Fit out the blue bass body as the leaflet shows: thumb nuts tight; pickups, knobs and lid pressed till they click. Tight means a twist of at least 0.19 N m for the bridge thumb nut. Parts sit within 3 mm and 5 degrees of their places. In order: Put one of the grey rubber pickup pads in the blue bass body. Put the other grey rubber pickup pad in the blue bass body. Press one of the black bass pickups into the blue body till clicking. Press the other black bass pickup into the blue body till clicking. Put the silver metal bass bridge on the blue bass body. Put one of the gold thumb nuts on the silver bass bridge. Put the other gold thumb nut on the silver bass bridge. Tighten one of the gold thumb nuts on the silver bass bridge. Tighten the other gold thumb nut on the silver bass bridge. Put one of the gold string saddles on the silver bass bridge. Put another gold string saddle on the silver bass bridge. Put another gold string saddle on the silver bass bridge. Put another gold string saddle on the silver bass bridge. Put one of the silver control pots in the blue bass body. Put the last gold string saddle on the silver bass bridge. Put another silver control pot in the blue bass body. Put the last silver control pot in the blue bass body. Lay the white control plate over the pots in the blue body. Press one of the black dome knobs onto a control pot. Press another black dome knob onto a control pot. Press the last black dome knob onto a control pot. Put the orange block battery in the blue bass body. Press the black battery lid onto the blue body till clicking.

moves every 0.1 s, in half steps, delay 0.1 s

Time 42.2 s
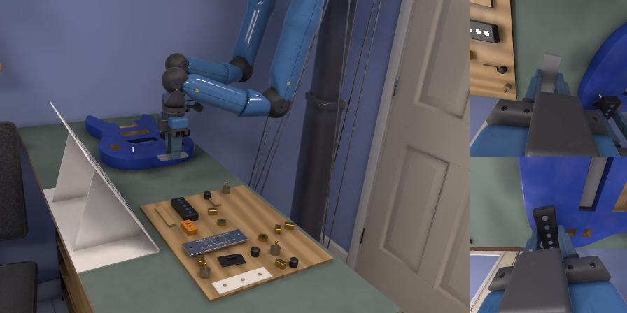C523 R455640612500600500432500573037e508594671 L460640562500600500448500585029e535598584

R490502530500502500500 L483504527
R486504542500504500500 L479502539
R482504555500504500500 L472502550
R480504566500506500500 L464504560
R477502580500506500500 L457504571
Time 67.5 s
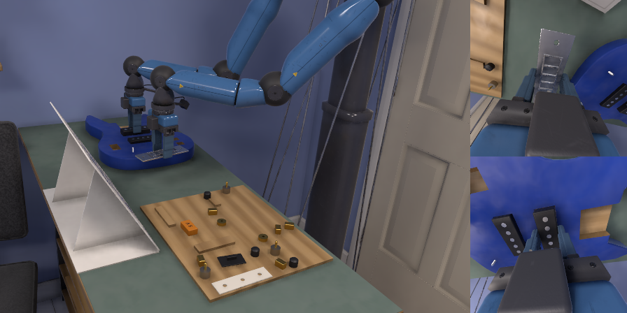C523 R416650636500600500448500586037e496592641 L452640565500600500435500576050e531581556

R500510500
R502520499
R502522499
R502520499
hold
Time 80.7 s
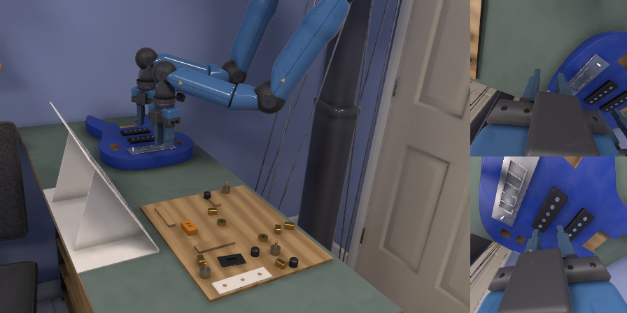C523 R429640626501600500404501529034e502595654 L450640580500600500422500563035e529591569

B497515514
B494525523
B492533531
B490540538
B488546543
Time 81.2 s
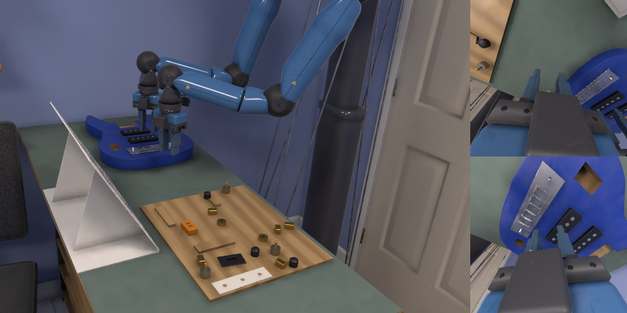C523 R436640605501600500402501521034e508595636 L461640561500600499417501556035e543591554

B487549546
B487549548
B487548547
B488545544
B490540539
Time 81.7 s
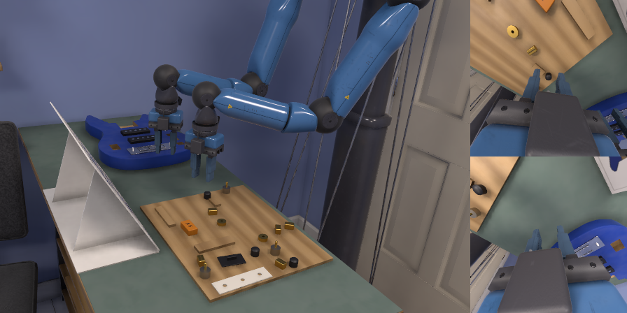C523 R456640563501600500400501505034e520595609 L488640524500600500409500542035e567591533

B492533532
B494525524
B496515515
hold
hold
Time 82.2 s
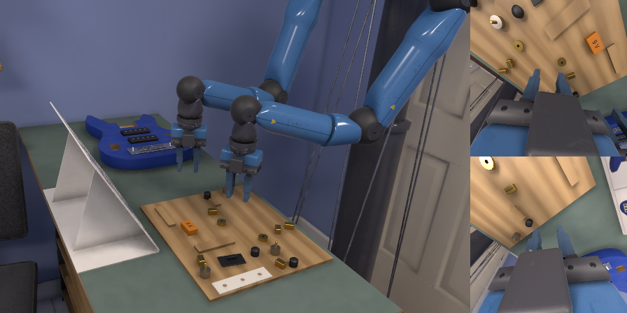C523 R475639537500600501400500494034e532595590 L511640502500600500405500532035e587591520

hold
L498504501500500500500
hold
hold
hold
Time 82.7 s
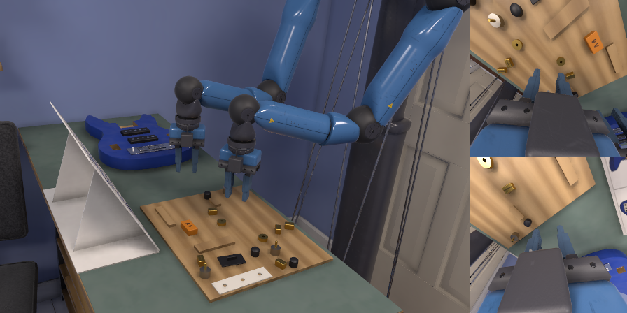C523 R473640538501600500400501494034e532595590 L509640503500600500405500532035e587591520

hold
hold
hold
R506504494500494500500 L507504496500492500500
R514504484500486500500 L518504487500480500500
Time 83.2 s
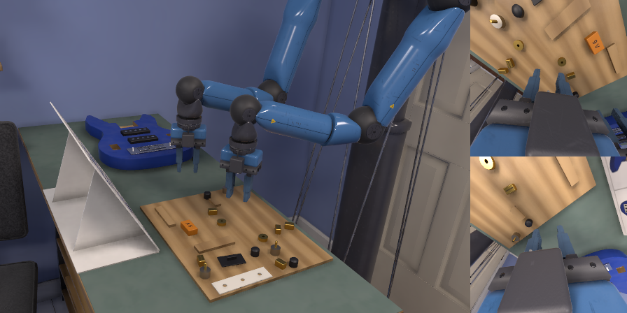C523 R473640538501600500400501494034e532595590 L509640503500600500405500532035e587591520

R520504476500478500500 L532504476500464500500
R526502470500474500500 L542504469500450500500
R528502469500472500500 L546512467500442500500
R527504472500472500500 L545520466500440500500
R522504475500474500500 L543536467500444500500
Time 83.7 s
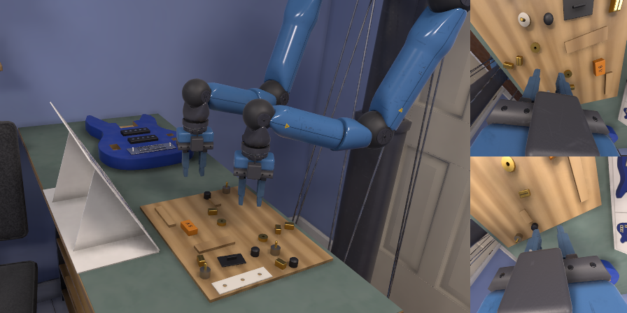C523 R480640531501600500404501471034e534595588 L520641496500600500401500488035e596594519

R517504478500478500500 L539552471500452500500
R510504487500488500500 L528560480500468500500
R504504495500496500500 L514556492500482500500
L505544497
L502528499
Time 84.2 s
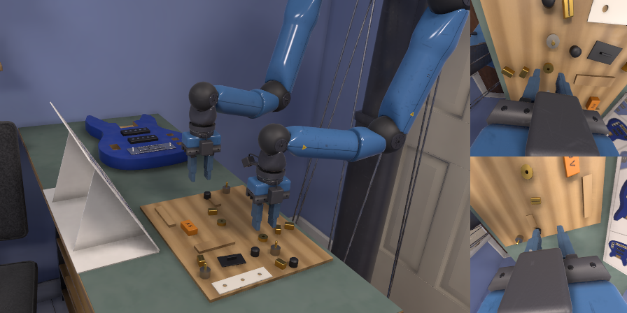C523 R483640527500600501409501458034e534594587 L527654490500600501410500457035e601596519

R501502502 L500514500
hold
L500504500
hold
R500504500
hold
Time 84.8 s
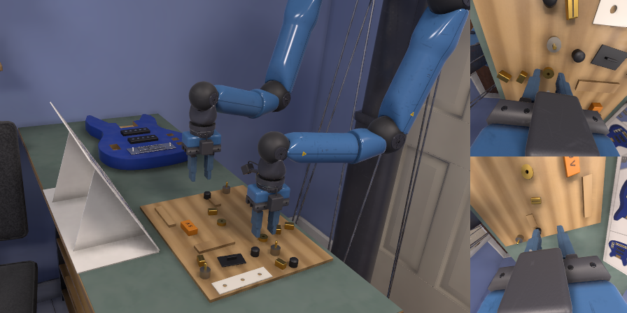C523 R483640527500600501409501458034e534594587 L527657490500600500410500457035e601596519

hold
L501516502500494500500
L503528501500490500500
L502526499
L502518499
L500510500
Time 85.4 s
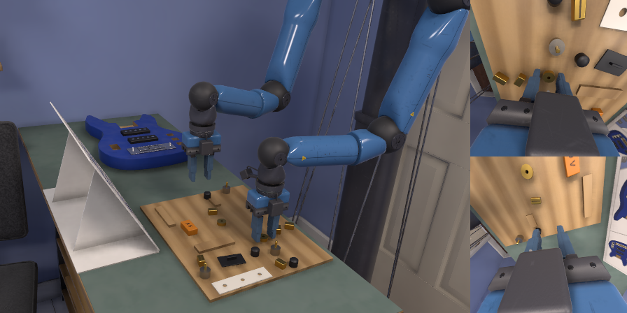C523 R483640527500600501409501458034e534594587 L527660490500600501412500453035e601596519

hold
hold
L500504500500500500475
hold
hold
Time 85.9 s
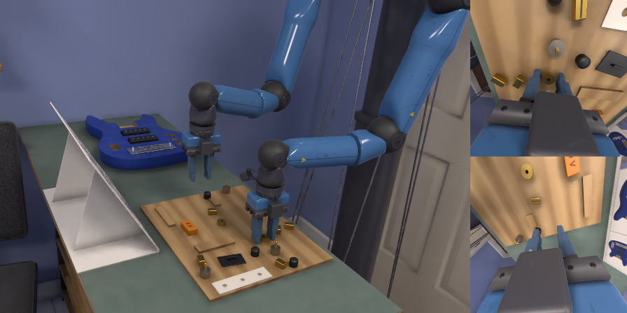C523 R483640527500600501409501458034e534594587 L527661490500600500412500453025e601596519

hold
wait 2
R502504499500498500500 L501498502
R504504495500496500500 L501490502
R506502491500492500500 L500480500
R510502489500488500500 L502470499
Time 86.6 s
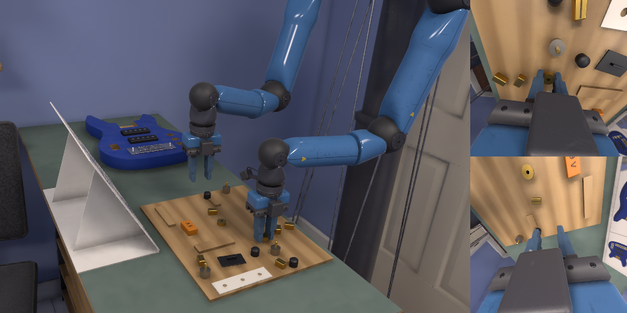C523 R484640527500600501410501457034e534594586 L527660490500600500412500453022e601596519

R512504485500484500500 L507458496
R515504482500480500500 L512448493499498498500
R519502477500476500500 L518446487
R521504473500472500500 L524452483500498500500
R523504469500468500500 L533464477
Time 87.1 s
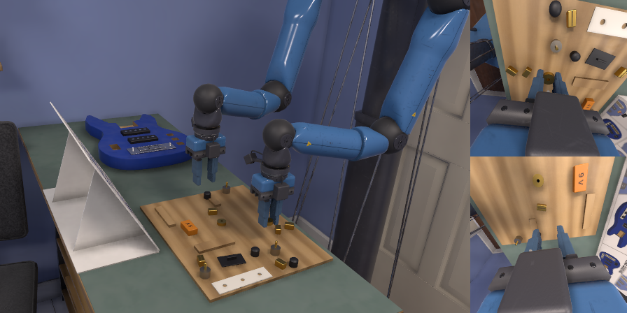C523 R487640522500600501418501442034e535594584 L530647488500600500412500452022e603596519

R527504467499466498500 L538476474500498500500
R528510466497464499500 L539486471500496500500
R528518466498464501500 L539496471
R525530468500468500500 L536502475499498498500
R523538472500472500500 L533502477499498498500
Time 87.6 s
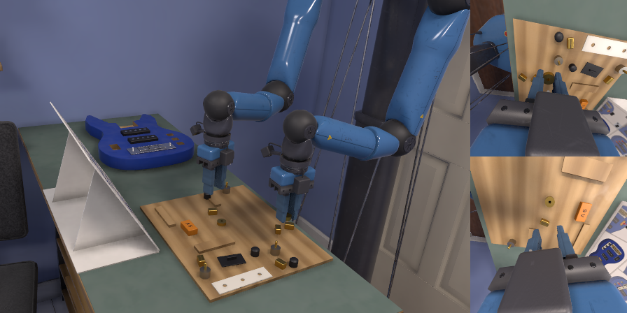C523 R494642513500600500442500419034e536593580 L540640481499600500413499450022e608597519

R519544477500474500500 L528504480
R515548479500478500500 L519504486500498500500
R513544483498484501500 L511504491
R510536489498488501500 L507504496
R507526493500492500500
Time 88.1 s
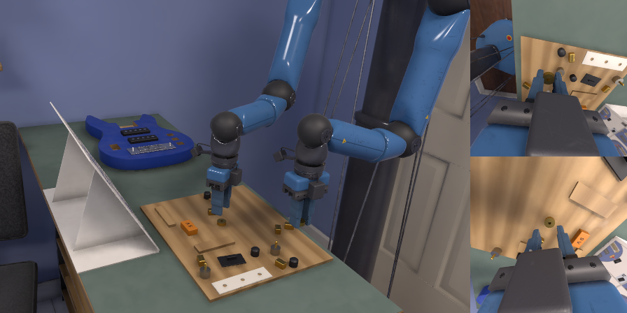C523 R499653506500600501461501408034e536592577 L546640476500600500414500449022e611598520

R504516495499494498500
R501510497
hold
hold
hold
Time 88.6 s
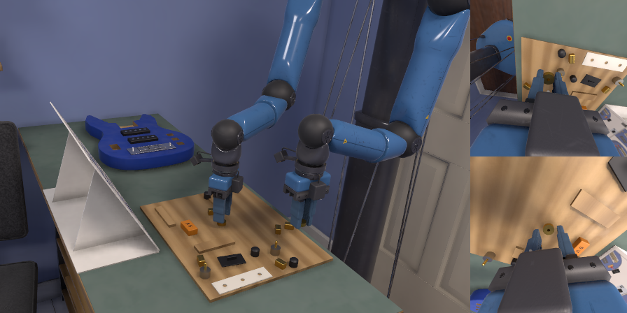C523 R500656505500600500466501406034e536591576 L547640476500600500414500449022e612598520

hold
R503516501500506500500
R503528501500510500500
R502526499
R500518500
R500512500
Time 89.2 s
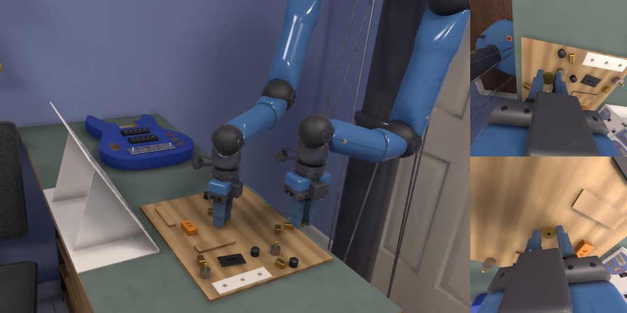C523 R500660505501600500462501408034e536591575 L547640476500600500414500449022e612598520

hold
hold
R501502502500500500475
hold
hold
hold
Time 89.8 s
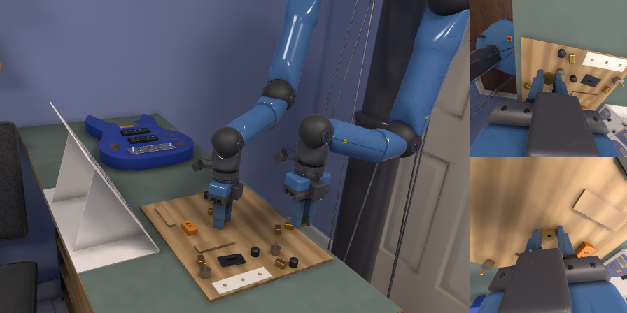C523 R501661505501600501462501408034e536591575 L547640476500600500414500449022e612598520

hold
hold
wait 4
R501504497
hold
hold
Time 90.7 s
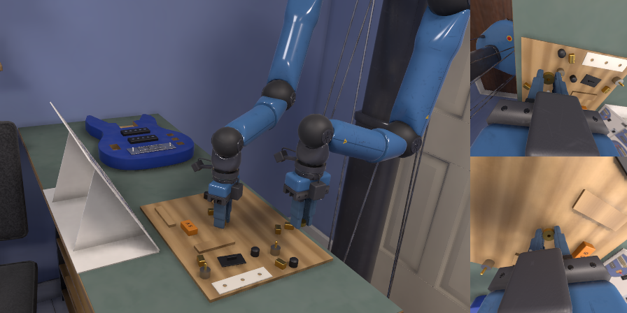C523 R500661505501600501462501408024e536591575 L547640476500600500414500449022e612598520

hold
R501494502
R501484502
R501468509500498500500
R504452518501496502500 L500502500
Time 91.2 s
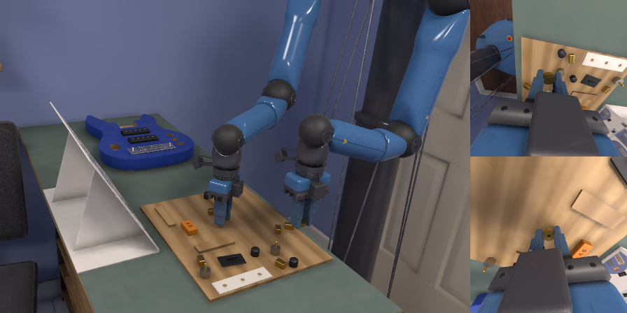C523 R501658505501600500462501407024e536591575 L547640476500600500414500449022e612598520

R508440532501492502500 L496502500
R511436545500488500500 L491502501
R512446554502486499500 L478502502
R513462560502486499500 L464502503
R512482561502486499500 L452504502
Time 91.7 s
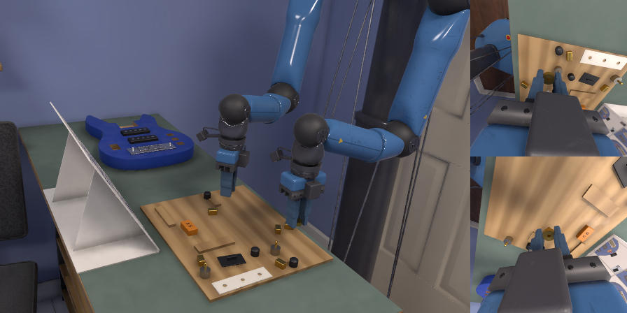C523 R503642516500600500471500404024e540595584 L543640476500600500414500449022e610598519

R511496556502486499500 L442504501
R509502546502488499500 L437502504
R507504534500492500500 L438502503
R505504520500496500500 L444502501
R504504510 L456502501
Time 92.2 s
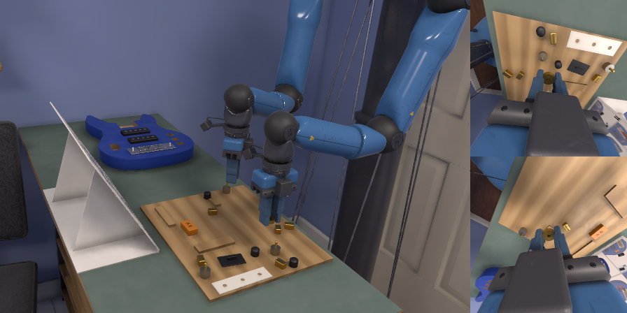C523 R506640529500600500481500402024e545598595 L527640477500600500414500449022e598594514

L471502502
L484504501
L493504500
hold
hold
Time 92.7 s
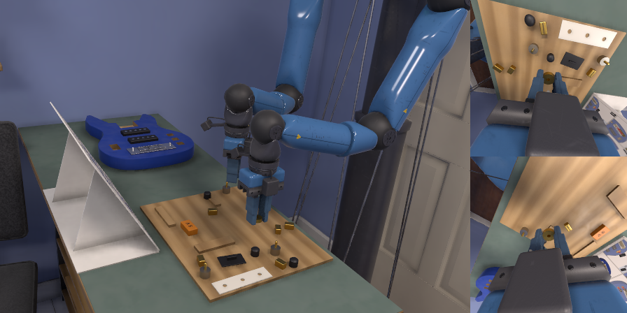C523 R506640529500600501482501402024e546598596 L521640477500600500414500449022e592592512

hold
B502494493
B504484479
B506472465
B509462453
B511453443
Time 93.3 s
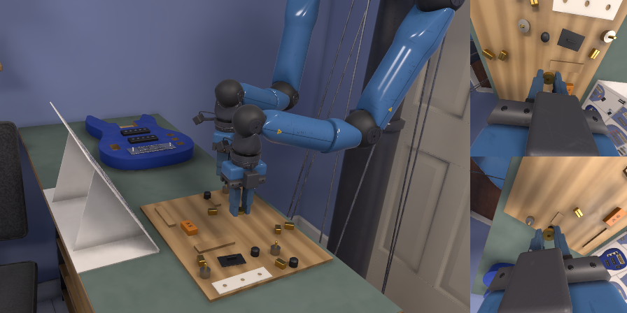C523 R496640541499600501474501403024e541598604 L507640488499600501410499455022e582592517

B511446435
B511443431
B511443429
B511444430
B510448434
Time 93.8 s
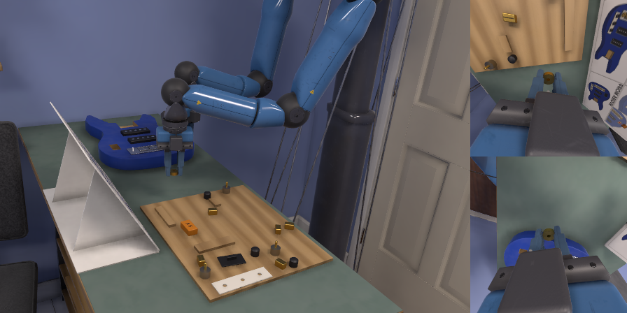C523 R464640592501600500450501413024e526598638 L461640538500600500402500480022e544592544

B509454443
B508463453
B507472465
B505484479
hold
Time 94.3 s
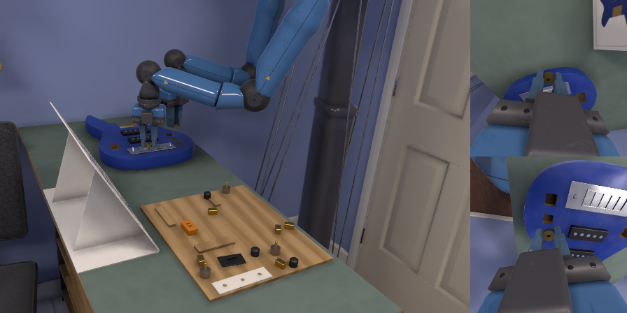C523 R451640633501600500435500424024e520598670 L438640580500600499400500499022e518592574

hold
hold
hold
L499502506
hold
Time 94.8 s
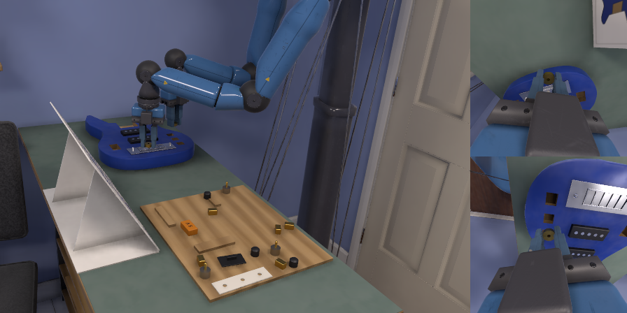C523 R452640631500600501435501424024e520598669 L439640578500600500400500499022e518592574

hold
hold
hold
hold
R505502504 L496502505
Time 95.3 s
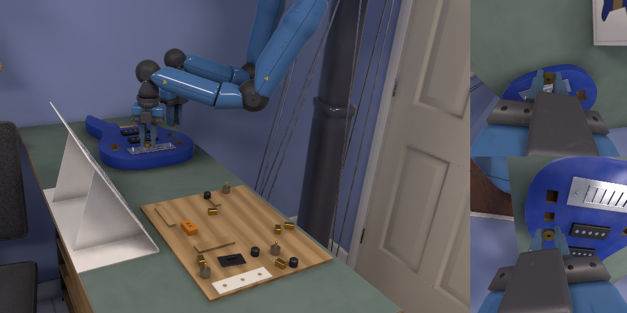C523 R452640632500600500435501424024e520598670 L438640579500600500400500499022e518592574

R510504513 L487500513
R519504519 L477502524
R524504523 L469502531
R525504522 L464502534
R524504520 L460502534
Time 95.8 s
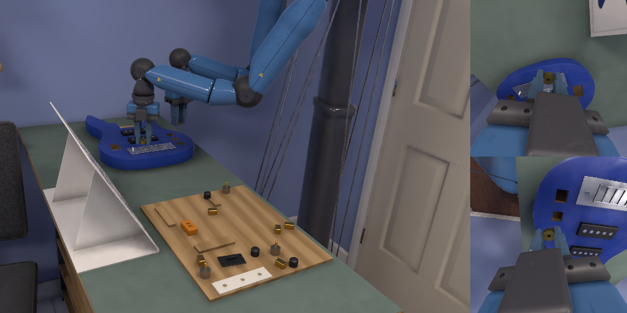C523 R456640636500600500435500424024e524599672 L433640584500600500400500499022e513589576

R523502519 L463502535
R518502517 L465502531
R512504512 L474502523
L485504514
L494506506
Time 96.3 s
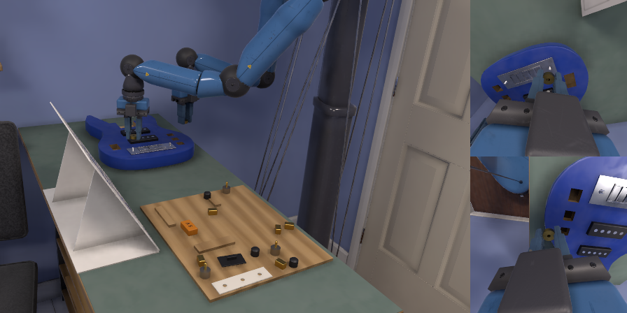C523 R461640640500600500435500424024e530599675 L424640593500600500400500499022e503583580

L498508501
hold
hold
L500504500
hold
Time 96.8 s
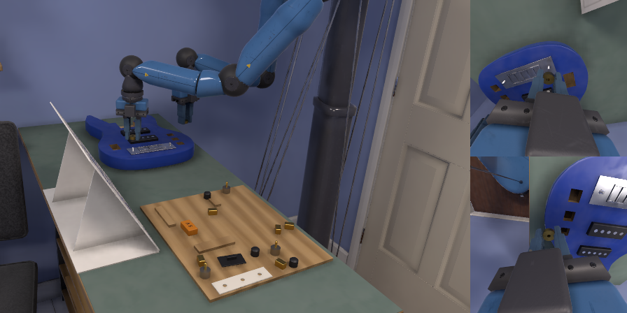C523 R461640640500600501435501424024e530599675 L423640593500600500400500499022e502583580

hold
hold
hold
hold
R501504502 L501502502
hold
hold
L500504500
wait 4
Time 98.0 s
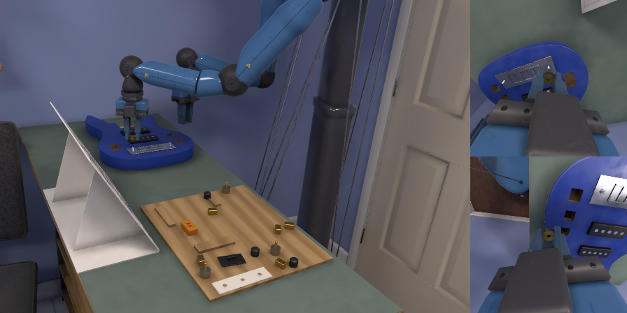C523 R461640640500600500435501424024e530599675 L423640593500600500400500499022e502583580

hold
L499516503
L499530503
L500534500
L500530500
L500524500
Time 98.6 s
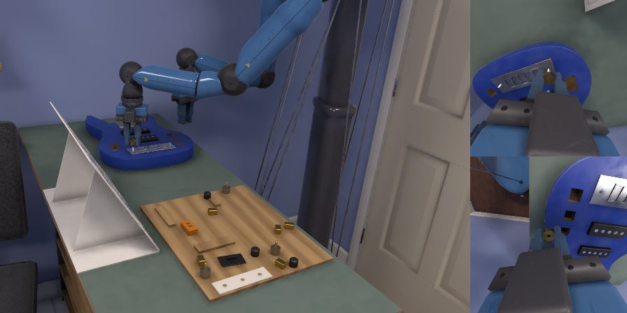C523 R461640640500600500435501424024e530599675 L423646593500600500400500499022e502582580

L500518500
L500510500
hold
hold
L501508502
L499512503500508500500
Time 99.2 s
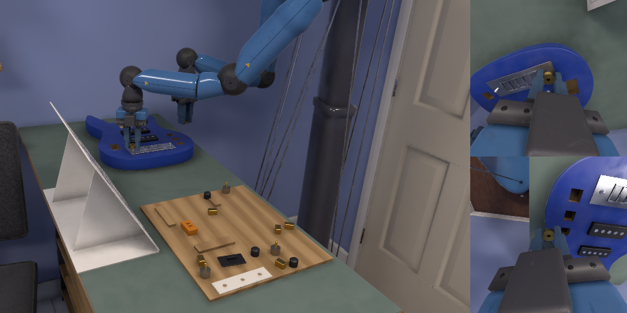C523 R461640640500600500435501424024e530599675 L423648593500600500400500499022e502582580

L498510501500544500500
L499504503500586500500
L499504503501604502500
L499504503500606500500
L499504503500608500500
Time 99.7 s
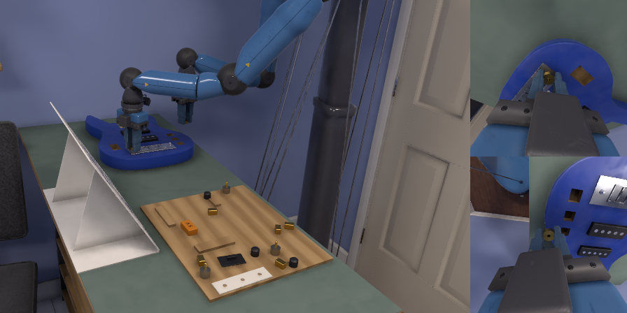C523 R461640640500600501435501424024e530599675 L423650593500600500419500559022e501582580

L499504503500608500500
L499502503500606500500
L499502503502606499500
L499502503500608500500
L499502503500608500500
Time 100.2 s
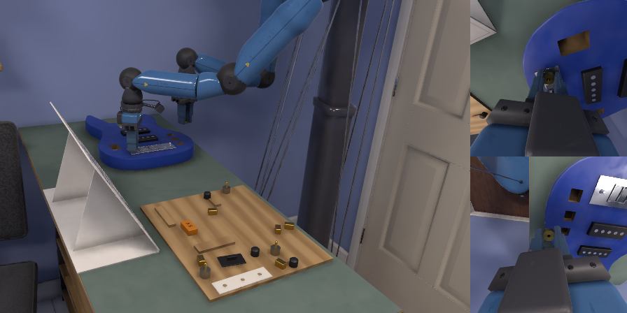C523 R461640640500600501435501424024e530599675 L423650593500600500508500600022e501582580

L499502503500606500500
L499502503500606500500
L499502503500608500500
L499502503500608500500
L499502503500608500500
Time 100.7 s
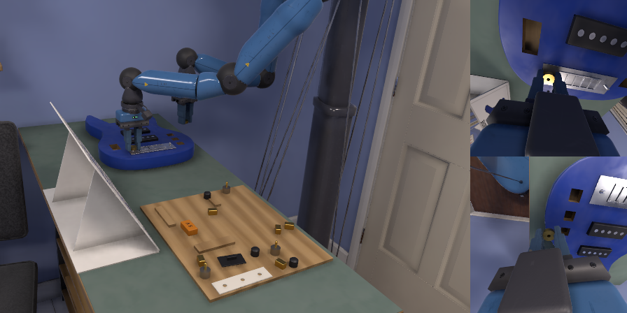C523 R461640640500600501435501424024e530599675 L423650593500600500594500535022e501582580

L499502503500606500500
L499502503500606500500
L498502501500608500500
L498502501500608500500
L498502501500606500500
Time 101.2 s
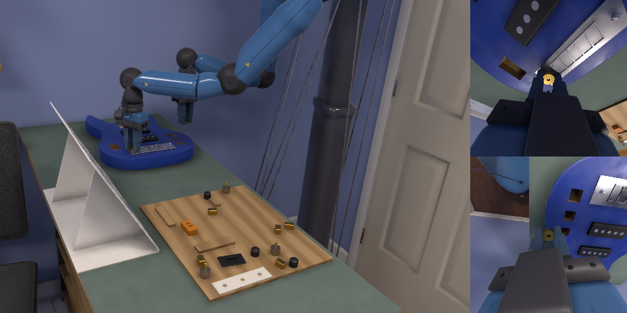C523 R461640640500600501435501424024e530599675 L423650593500600500585500447022e501582580

L498502501500606500500
L498502501500602500500
L498502501500578500500
L498502501500548500514
L498502501500524500511
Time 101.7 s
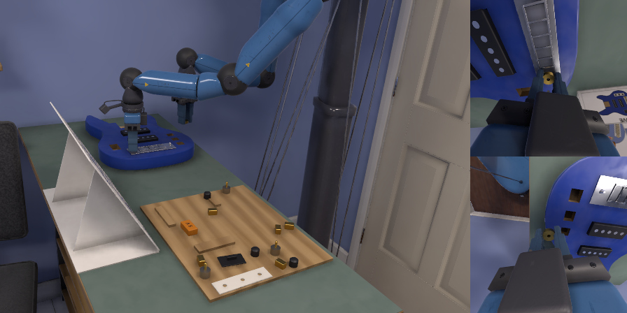C523 R461640640500600500435501424024e530599675 L423650593500600500515500401022e502582580

hold
hold
L501504502500492500500
L502504499500450500500
R500502500 L502502499500406500500
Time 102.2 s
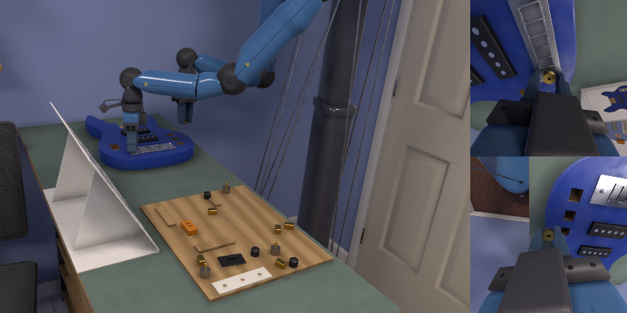C523 R461640640500600500435501424024e530599675 L423650593500600500516500401033e501582580

L502502499500388500500
L500504500500384500500
L500504500500384500500
L500502500500384500500
L500504500500384500500
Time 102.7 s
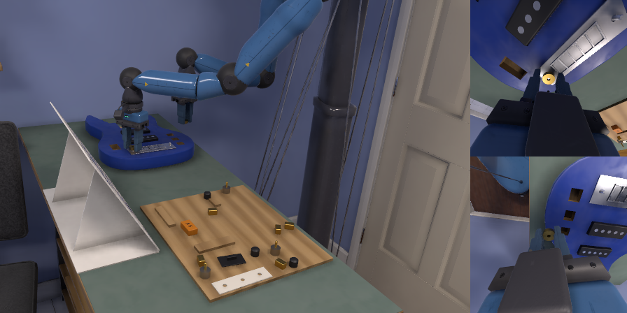C523 R461640640500600500435501424024e530599675 L423650593500600500598500478033e501582580

L500504500500386500500
L500502500500386500500
L502502499502384499500
L500504500502384499500
L500504500500384500500
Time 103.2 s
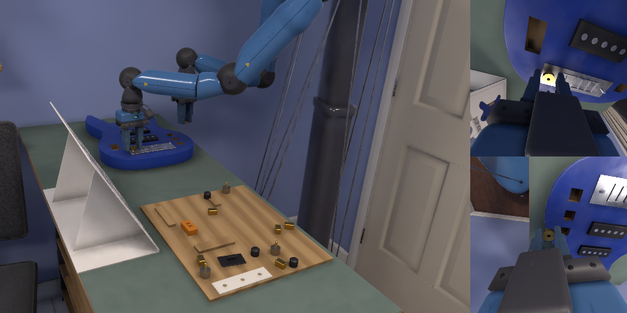C523 R461640640500600500435501424024e530599675 L423649593500600500571499570033e501582580

L500504500500384500500
L503504501500384500500
L501504502500384500500
L500504500500384500500
L500502500500384500500
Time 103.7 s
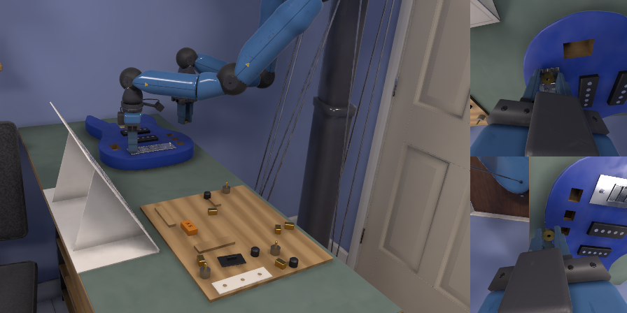C523 R461640640500600500435501424024e530599675 L423650593500600500469500595033e501582580

L500502500500384500500
L500504500500384500500
L500504500500384500500
L500502500500384500500
L500502500500384500500
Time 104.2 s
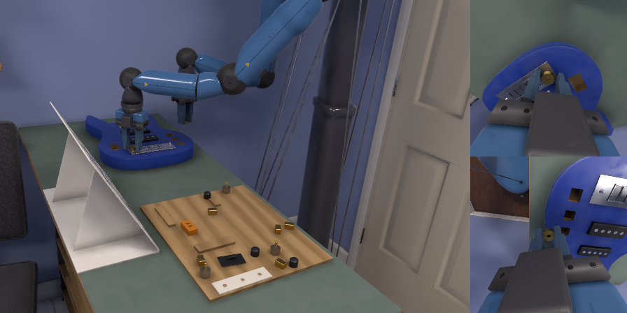C523 R461640640500600500435501424024e530599675 L423650593500600500401500514033e501582580

L500504500500386500500
L502504499500390500500
L502504499500416500500
L500504500500448500476
L500504500500474500500
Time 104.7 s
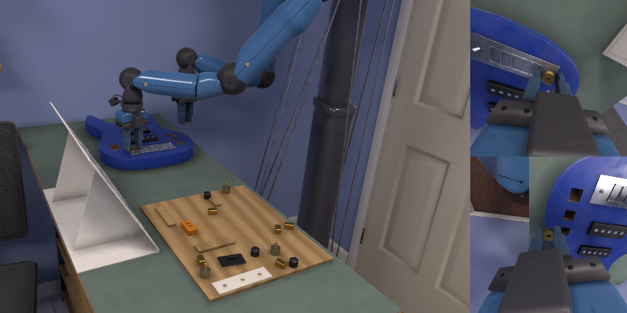C523 R461640640500600500435501424024e530599675 L423650593500600500430500428033e501582580

hold
hold
hold
hold
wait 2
L500502500500550500500
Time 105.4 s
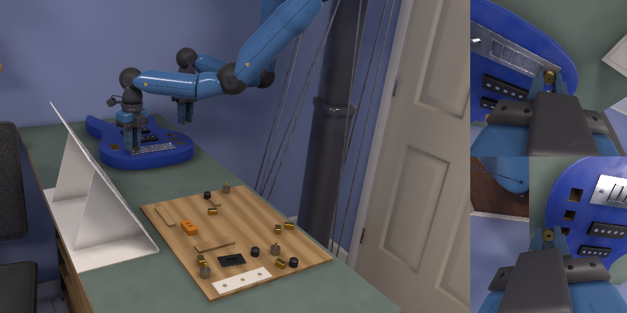C523 R461640640500600500435501424024e530599675 L423650593500600500436500424022e501582580

L500502500501600502500
L500502500501614502500
L500502500500616500500
L500502500500616500500
L500502500501616502500
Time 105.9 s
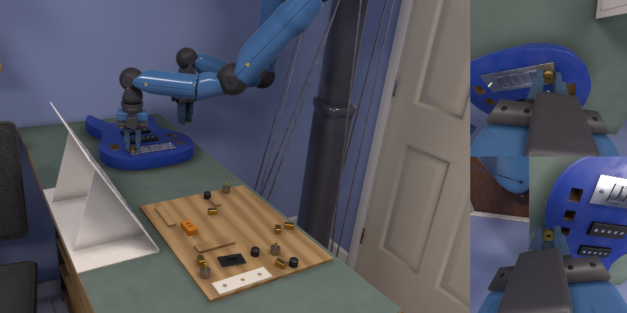C523 R461640640500600500435501424024e530599675 L423650593500600500400500495022e501582580

L500502500501616502500
L500502500500616500500
L498502501500616500500
L498502501501616502500
L498502501501616502500
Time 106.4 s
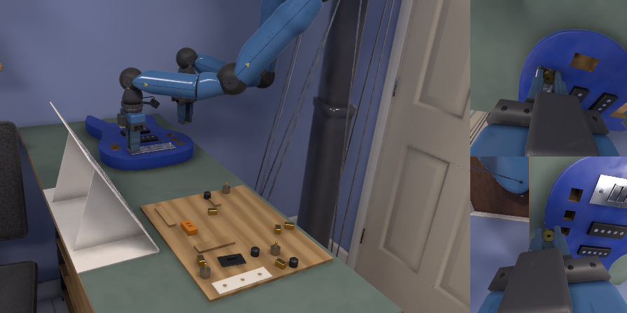C523 R461640640500600500435501424024e530599675 L423650593500600500451500587022e501582580

L498502501500616500500
L498502501500616500500
L498502501501616502500
L498502501500614500500
L498502501500614500500
